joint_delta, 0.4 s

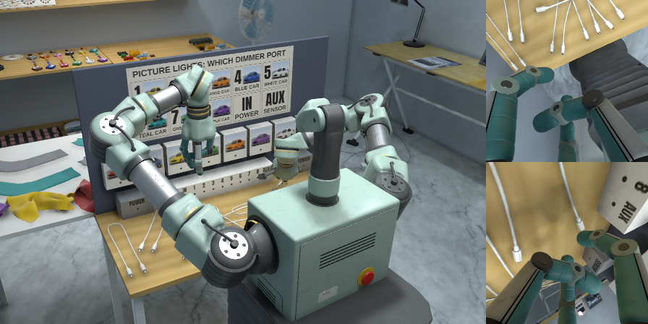R joints 109 41 -127 110 -147 85 -92, 581 -313 61, 48 -34 -81, 66 -47 59, 33, tips 0 29 103, 19 11 146, -20 12 147. L joints 119 24 -90 97 -104 121 -57, 445 78 287, 0 0 -100, 0 -100 0, 38, tips 0 -28 102, 23 -13 147, -23 -13 146. Torso joints 280. Base. Camera -627 583 924, 76 -45 -47, -51 -86 0

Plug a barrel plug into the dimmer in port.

R493441498455521622603499t500500499i500500500m500499500 Lt500500500i501500500m500500500
